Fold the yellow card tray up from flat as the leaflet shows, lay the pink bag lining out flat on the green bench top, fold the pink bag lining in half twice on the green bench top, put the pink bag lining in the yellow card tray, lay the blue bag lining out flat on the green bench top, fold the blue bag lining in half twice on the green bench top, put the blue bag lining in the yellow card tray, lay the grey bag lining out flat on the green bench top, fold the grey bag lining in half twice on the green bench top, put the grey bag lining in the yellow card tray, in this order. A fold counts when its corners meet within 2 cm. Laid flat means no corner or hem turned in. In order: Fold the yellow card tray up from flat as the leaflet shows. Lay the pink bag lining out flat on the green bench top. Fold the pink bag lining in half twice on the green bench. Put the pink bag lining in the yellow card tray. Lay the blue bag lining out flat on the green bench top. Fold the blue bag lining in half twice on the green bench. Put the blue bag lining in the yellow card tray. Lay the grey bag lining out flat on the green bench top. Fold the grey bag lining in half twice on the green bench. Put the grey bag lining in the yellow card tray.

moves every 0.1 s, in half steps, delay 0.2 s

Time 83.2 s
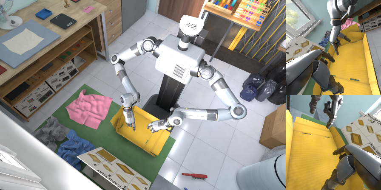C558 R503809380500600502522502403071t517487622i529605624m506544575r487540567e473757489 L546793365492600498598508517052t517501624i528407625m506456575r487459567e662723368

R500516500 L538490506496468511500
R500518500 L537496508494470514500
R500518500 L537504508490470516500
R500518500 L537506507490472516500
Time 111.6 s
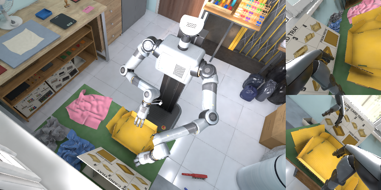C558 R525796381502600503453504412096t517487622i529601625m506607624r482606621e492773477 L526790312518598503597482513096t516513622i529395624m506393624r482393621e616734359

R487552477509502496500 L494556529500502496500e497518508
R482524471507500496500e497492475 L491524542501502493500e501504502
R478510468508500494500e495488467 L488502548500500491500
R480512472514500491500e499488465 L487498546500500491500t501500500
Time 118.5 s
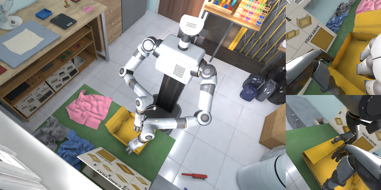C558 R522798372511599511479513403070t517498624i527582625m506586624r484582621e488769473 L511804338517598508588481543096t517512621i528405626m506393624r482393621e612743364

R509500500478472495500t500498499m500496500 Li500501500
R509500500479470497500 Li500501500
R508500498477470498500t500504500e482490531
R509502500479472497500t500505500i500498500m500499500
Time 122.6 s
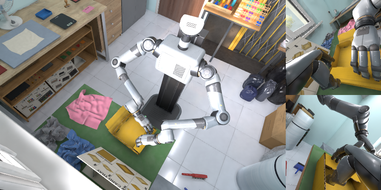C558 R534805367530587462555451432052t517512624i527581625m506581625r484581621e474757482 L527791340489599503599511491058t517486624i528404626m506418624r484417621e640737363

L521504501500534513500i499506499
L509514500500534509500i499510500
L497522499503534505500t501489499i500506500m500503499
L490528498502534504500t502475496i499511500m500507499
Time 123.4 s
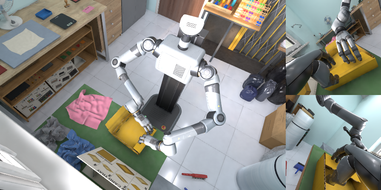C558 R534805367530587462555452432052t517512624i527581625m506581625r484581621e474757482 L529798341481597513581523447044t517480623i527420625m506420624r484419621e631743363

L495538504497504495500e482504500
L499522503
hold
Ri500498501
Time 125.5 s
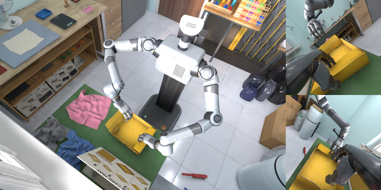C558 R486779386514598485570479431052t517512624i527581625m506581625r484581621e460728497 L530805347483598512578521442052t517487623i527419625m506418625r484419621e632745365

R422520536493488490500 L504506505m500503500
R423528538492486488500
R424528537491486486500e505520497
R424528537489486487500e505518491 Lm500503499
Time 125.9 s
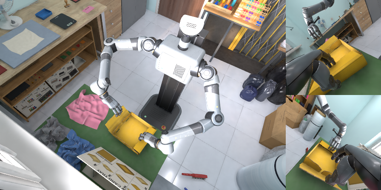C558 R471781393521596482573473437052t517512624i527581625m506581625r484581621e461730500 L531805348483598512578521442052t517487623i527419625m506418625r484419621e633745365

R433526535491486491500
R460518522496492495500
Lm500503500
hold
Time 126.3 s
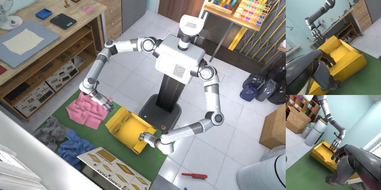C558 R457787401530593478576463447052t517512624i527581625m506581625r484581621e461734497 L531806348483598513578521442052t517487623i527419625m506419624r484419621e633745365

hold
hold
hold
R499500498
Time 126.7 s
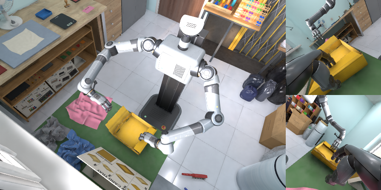C558 R456787401530593478576463447052t517512624i527581625m506581625r484581621e461734497 L531806348483598513578521442052t517487623i527419625m506419625r484419621e633745365

R499500498
R499500498
Lm500502500
hold
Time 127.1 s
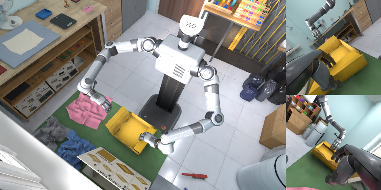C558 R456787401530593478576463447052t517512624i527581625m506581625r484581621e461734497 L531806348483598513578521442051t517487623i527419625m506419625r484419621e633745365

hold
R504514503499500498500 Lm500501500
R511534508497502495500
R516548506497504495500
R515552499498502496500
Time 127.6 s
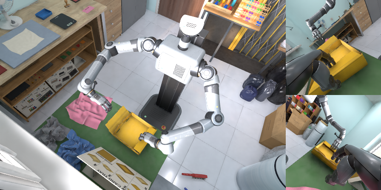C558 R457791401532592478575461447052t517512624i527581625m506581625r484581621e462736497 L531806348483598513578521442052t517487623i527419625m506419625r484419621e633745365

R514552493
R516552488
R529532477498502496500
R550504465493502490500e505514488
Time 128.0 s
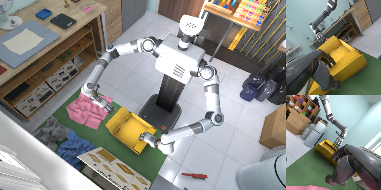C558 R461802400533591477574459447052t517512624i527581625m506581625r484581621e464742495 L531806348483598513578521442052t517487623i527419625m506419625r484419621e633745365

R561480457489500487500
R560470455490500489500 Lm500501500
R557474457492500488500
R552484461493500490500m500501500
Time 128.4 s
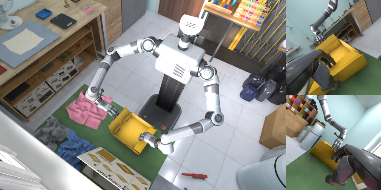C558 R472799392540587471570451449052t517512624i527581625m506580625r484581621e465745493 L531806348483598513578521442052t517487623i527419625m506419625r484419621e633745365

R550496462495500494500
R549504463e506510479
R544512467504500507500m500502500e498500479 Lm500499500
R540522472512500516500e496492478 Lm500499500
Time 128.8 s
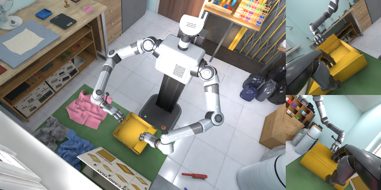C558 R483798383544584468568445451052t517512624i527580625m506580625r484581621e467748489 L531806348483598513578521442052t517488623i527419625m506420624r484419621e633745365

R532528478519500524500e491484478
R522532485521500530500i500502500e489476477
R510532493522500532500 L498500501502500504500t500496500
R502530499523500533500 L500494500505502506500
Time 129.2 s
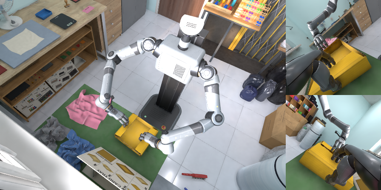C558 R489802379531593478575462446052t517512624i527580624m506581624r484581621e465745484 L532806348484598512579521442055t517490623i527419625m506419624r484419621e633745365

R495530504525500532500 L502488499511502514500t500495500
R492532506525500532500 L504480498518504523500i500502500m500501500r500505500
R489534510522502532500i500499500 L504484498513502518500t501491500i500504500m500502500r501506500
R490532507519502526500m500497501 L500496500
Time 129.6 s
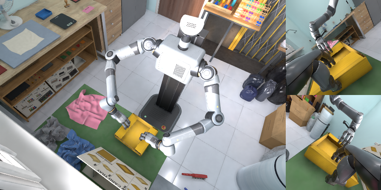C558 R489807379509599494581489442054t517512624i527582624m506584624r484581621e464740479 L532803348474594520575533443054t516489623i527419625m506419624r484419621e634747366

R490524507513500518500i500498501 L496512502494500492500t501492500i500505500m500504500r500504500
Ri500498501 L495522503485500478500t500494500
Rm500497500 L496526502479500470500t500497500i500504500r500502500e485474483
Ri500498500 L501530497475500468500t500499500i500502500m500503500
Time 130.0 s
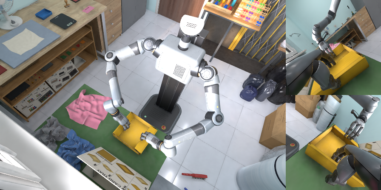C558 R488811380496600502581504442053t517512624i527582625m506582625r484581621e463738476 L532804349477596518576529442048t517484624i526421625m506419625r485425621e633747366

Ri500497500 L506540495475500468500t500500499
L511546490477500467500i500503500m500504500r500502500
Rm500497499 L511536490483500475500t500505500i500498500m500499500r499492500
L505514496r499491500
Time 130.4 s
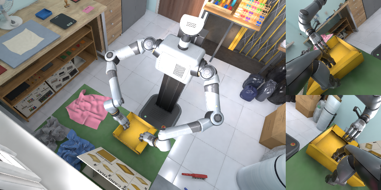C558 R488811380496600502581504442053t517512624i527582625m506582625r484581621e464738476 L533810348499600501579501438046t517483623i526421625m506421625r485426621e630742363

Ri500497499 L502502499496500497500i500497500r499490500
Lt500501500i500499499r500497500
Lr500501500
hold
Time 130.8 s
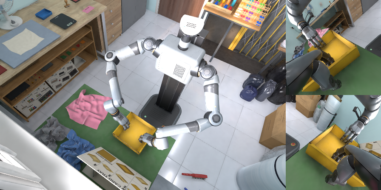C558 R488811380496600502581505442052t517512624i527581625m506581624r484581621e464738476 L534812347504600497579495438053t517487624i527418625m506418625r484416621e629742363

Ri500498500 Lt500499500i500499500r500501500
R493504499t500506500i500500501m500499500r501494500 L499502498t500493500i500500501r500505500
R491504495499502498500t500511500m500500501r501488500 L495502494501500502500t500488500r501511500
R489504492498502496500t500512500m500501500r501488500 L491504491504500503500t500489500r501512500
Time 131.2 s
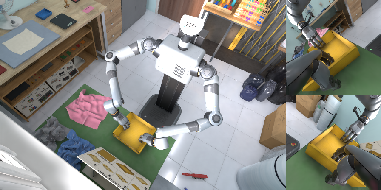C558 R488812380496600502581505442051t517513624i527581625m506581624r484581621e464738476 L534812347504600497579495438052t517486623i527416624m506418625r484419621e629742363

R491504491498500496500t500511500r500501500 L490506489504498503500t500490500i500500499r500499500
R492504493499500498500t500510500 L494504492t500491500i500499500r500498499
Rt500510500i500501499 L498502496501500502500t500491500i500499500
Rt500502499i500496499m500498500r500499499 Lt500500499i500503500m500502499r500501500
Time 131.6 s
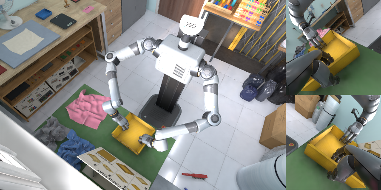C558 R486812378498600501581502442038t517527624i527581625m506581624r485577621e464739475 L532813345502600499579498439039t517473624i527417624m506418625r485422621e627743363

Rt500500498i500495499r500499500 Lt500500499i500505500m500503500r500501500
Rt500502499i499492500m500494500 Lt500499499i499507500m500505500
Rt500503499m500495500r500499500 Lm500505500r500501500
hold
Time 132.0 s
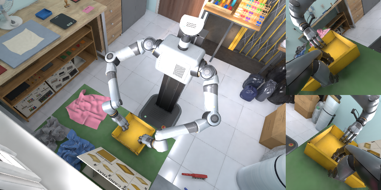C558 R486812378499600501581502442034t517530623i527580625m506580624r485578621e464739475 L532813345501600499579499438035t517470623i527419625m506419625r485422621e626743363

Rr500499500
Lr500501500
hold
R496500502r500499500 Li500503500
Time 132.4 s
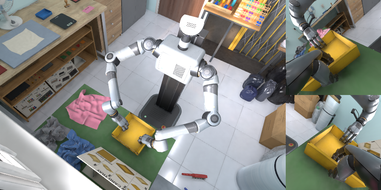C558 R486812378499600501581502441031t517531623i526578625m506578625r485577621e464739475 L532813345501600499579499439030t517468622i526421625m506421625r485423621e626743363

R494500505t501503499 L505498496r500501500
R488500508499500498500i500495499r500499500 L511498490t500499500
R486500511r500499500 L514500489i500504499m500503499
R484500512t500500501i500496499 L516500488
R481500511t500499500 L518500487500500500500t500498499i500506499m500504499
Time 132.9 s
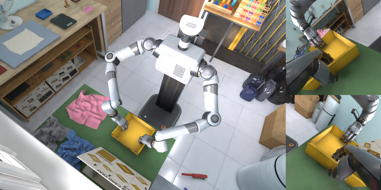C558 R485812379500600501581501441029t517533622i526577625m506578625r485577621e464739476 L533813344501600500579499439030t517468622i527420625m506421625r485423621e627743363

R479500512 L519500484t500497499m500506499
R476502514t500501500i499492500m500495499r500498499 L523502482500498500500t500496499i499509500r500502500
R475502517500502500500t500502500r500498499 L523502480i499510499r500502499
R475502517501502502500t500503499i499488499m500491498r500498499 L522504481t500497499i499512499r500502499
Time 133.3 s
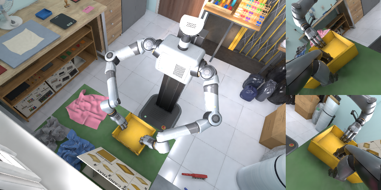C558 R484812380500600500581500442034t517532622i527583625m506583625r484581622e464739477 L534813343500600500578500438032t517465622i527416625m506417625r484419621e629743363

R476504514504502505500t500504499i499486499r500499499 L520504481496498495500t501497499i499514499m500511498r500502499
R478504511505502506500t500504499i499484499 L519504484495498494500t501496499r500502500
R479504512506502508500t500504499i499483499m500487498r500498500 L519504484495498494500t501496499i499516499m500513498
Rt500503499i498482498 L519504484495498494500t500496499i499517499m500514498
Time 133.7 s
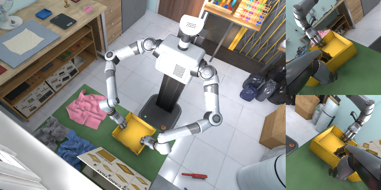C558 R482812381500600500581500442035t517536621i527587625m506587626r484586621e464739478 L535813343500600500578500438032t518462621i527413625m506414625r484415621e629743363

R479506512505502506500t501503499i498481498m500486498 L519504484494498492500t500497499i499518499
R486506507t501503499 L510506488t500497499
R496506500e499494494 L500506496498498496500t500497498i498519498
R505506493502500504500e499496489 L493506504t500497498m500514497r500503500
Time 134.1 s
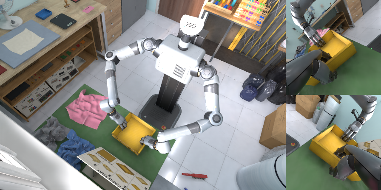C558 R482812381498600502581502442031t518540620i527587625m506587625r484586621e463739477 L536812343503600498579497438027t518458620i527414625m506414625r484415621e629742363

R510506488501500502500r500498500 L487506506500500500500t500497499i499516498m500512498r500503500e492498497
R505504493r500498500 L491502504500500500500t501497499i499514498r500503500
R500502496t500503499r500498500 L496500500t501495498i499511498m500507499r500503500
Rt500507498i499492499r500497500 Lt501491496i499511498r500504499
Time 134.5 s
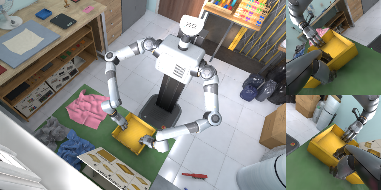C558 R485812379498600502581503442021t518539620i526576624m506577624r484583621e464738475 L533813344503600498579497438014t518456619i526425624m506425624r484419621e627742363

Rt501509497i499491499m500497500 L500502500t501489495i499511498m500506499r500504499
R498502501t501510497m500496500r500497500 Lt502488495i499511498r500504500
R495502503t501511496i499489499r500497500 L505502496t502487495i499512498m500506499r500503500
R489502505499500498500t501512495i499488498m500495499r500497500 L508502494501500502500t502486494i499513498m500507499r500503500
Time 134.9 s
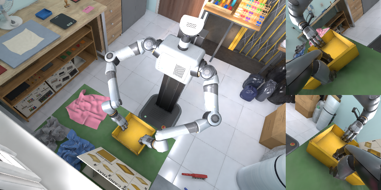C558 R485812379497600502581504441020t518539621i526575624m506576624r484580621e464738475 L533813344503600498579497439013t518456619i526427624m506427624r485424620e627742363

R486502509t502512495i499487498m500494499r500497499 L513502489t502485493i499514497m500508498r500504500
R483502511500500500500t502512495i499485497m500492498r500496499 L516502488t502485493i499517496m500510497
R480502514498500501500t502512495i499483497m500491498 L519502484500500500500m500511497r500504500
R477502516m500490497 L521500483i498519496m500512497r500505499
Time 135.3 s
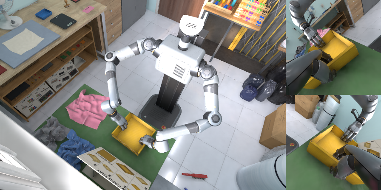C558 R484812379499600501581501442019t518542620i526577625m506578625r485577621e464739476 L533813344501600499579499438012t518453618i526425625m506425625r485426621e628742363

R475502517500500500500t501511495i498481496m500489497 L523500480500498500500t502488494
R473502518t501511495i498480496 L525500479t502491495i498520495m500512497
R474504515504502503500t501510495i498479496m500488497 L525504479498498496500t502491495
R476504514505502506500i498478495m500487497 L522504481496498493500t502491494i498522494m500514496
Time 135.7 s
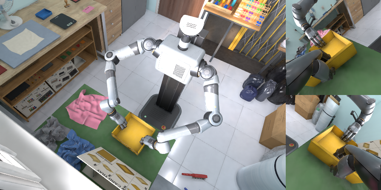C558 R483812381501600499582498442015t518547618i526579625m506579625r485578621e463739478 L535813343499600501579501438004t519446616i526425625m506425625r485426621e629742363

R477504513t501505497i498478495 L520504481495498494500t502490494i498523494
R478504511504502507500i498478495m500488497r500496500 L518504482495498494500t502489493i498524493m500515495
R477504513504502509500t500503499 L520504481494498492500m500515496
R477504513506502508500i498477495m500487497 L520504481494498492500
